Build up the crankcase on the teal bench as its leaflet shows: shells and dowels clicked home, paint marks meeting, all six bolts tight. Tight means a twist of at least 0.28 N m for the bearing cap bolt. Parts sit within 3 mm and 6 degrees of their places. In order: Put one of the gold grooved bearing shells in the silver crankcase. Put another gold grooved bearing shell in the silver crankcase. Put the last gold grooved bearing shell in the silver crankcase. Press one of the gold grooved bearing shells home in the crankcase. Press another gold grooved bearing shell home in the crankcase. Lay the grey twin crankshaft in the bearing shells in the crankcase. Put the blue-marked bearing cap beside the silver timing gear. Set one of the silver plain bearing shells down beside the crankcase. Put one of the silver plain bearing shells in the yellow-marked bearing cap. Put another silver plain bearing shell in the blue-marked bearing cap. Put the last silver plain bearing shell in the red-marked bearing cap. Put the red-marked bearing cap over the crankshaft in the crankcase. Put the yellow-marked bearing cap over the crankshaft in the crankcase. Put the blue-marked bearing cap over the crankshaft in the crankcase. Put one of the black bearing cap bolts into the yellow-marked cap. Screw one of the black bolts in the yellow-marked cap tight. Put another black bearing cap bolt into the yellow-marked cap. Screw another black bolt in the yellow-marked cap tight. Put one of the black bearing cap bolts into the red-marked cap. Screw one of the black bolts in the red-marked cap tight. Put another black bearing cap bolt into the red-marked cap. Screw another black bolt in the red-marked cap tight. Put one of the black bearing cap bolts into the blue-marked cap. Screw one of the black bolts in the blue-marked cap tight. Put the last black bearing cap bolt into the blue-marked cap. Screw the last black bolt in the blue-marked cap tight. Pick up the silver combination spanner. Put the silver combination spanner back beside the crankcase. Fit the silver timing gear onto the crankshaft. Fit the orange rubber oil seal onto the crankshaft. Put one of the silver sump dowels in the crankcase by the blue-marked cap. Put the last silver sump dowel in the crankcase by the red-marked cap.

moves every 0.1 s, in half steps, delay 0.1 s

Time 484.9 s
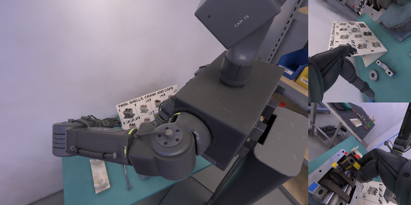C546 R486682361496600500411496454014t513527604i517553605m504553605r490552602l477552591e558635428 L423696385480596522418496442081t513525594i518397595m503396596r489396593l476400576e431602314

R504504498502500502500
hold
hold
R502496498
hold
hold
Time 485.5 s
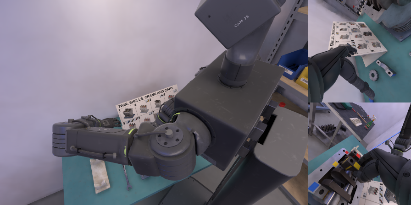C546 R486683361495600501411496454014t513527604i517553605m504553605r490552602l477552591e559636427 L423696385480596522418496442081t513525594i518397595m503396596r489396593l476400576e431602314

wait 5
R502498500
R502502500500498500500e496492504
R502506500
R502508500
R502510500
R502510500
